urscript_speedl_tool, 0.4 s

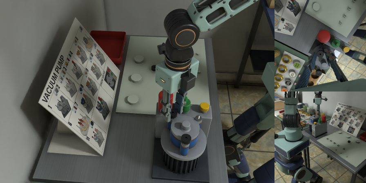R 87 662 547, 0 100 0, 78 0 62, 35. Base. Camera 873, -2 73 69, 100 2 0

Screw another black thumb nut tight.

speedl(in_tool([0.000, -0.002, 0.002, 0.00, 0.00, -1.90]), a=5)
rq_move(190)
set_base([0.000, 0.000, 0.000])
